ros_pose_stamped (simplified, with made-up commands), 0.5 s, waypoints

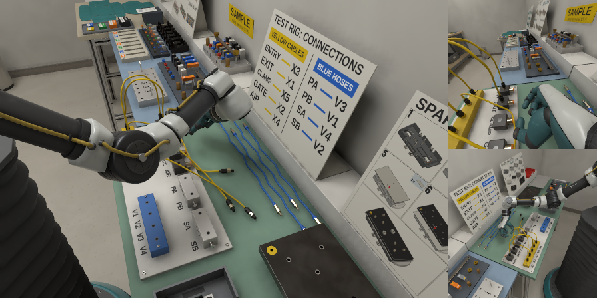R 516 -301 925, -26 59 -76, 94 34 -6, 9, tips 18 30 106, 18 64 108, 6 43 74, -10 41 65, -22 40 59. Base. Camera -165 -668 1480, 72 27 -64, 35 -94 0
pose: {position: {x: 0.5165, y: -0.3010, z: 0.9245}, orientation: {x: -0.545, y: -0.764, z: -0.175, w: 0.297}}
gripper: {position: 0.0091}
thumb: {thumb_x: 0.0177, thumb_y: 0.0298, thumb_z: 0.1065}
index: {index_x: 0.0177, index_y: 0.0643, index_z: 0.1076}
middle: {middle_x: 0.0064, middle_y: 0.0434, middle_z: 0.0739}
ring: {ring_x: -0.0097, ring_y: 0.0406, ring_z: 0.0653}
little: {little_x: -0.0216, little_y: 0.0397, little_z: 0.0588}
base: {forward: 0.0000, left: 0.0000, turn_left: 0.000}

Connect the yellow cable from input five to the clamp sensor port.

pose: {position: {x: 0.4289, y: -0.4044, z: 0.9210}, orientation: {x: -0.672, y: -0.720, z: 0.053, w: 0.166}}
thumb: {thumb_x: 0.0178, thumb_y: 0.0293, thumb_z: 0.1063}
index: {index_x: 0.0174, index_y: 0.0644, index_z: 0.1075}
middle: {middle_x: 0.0064, middle_y: 0.0434, middle_z: 0.0738}
ring: {ring_x: -0.0097, ring_y: 0.0406, ring_z: 0.0662}
little: {little_x: -0.0215, little_y: 0.0393, little_z: 0.0593}
base: {forward: -0.0001, left: -0.0001, turn_left: 0.000}
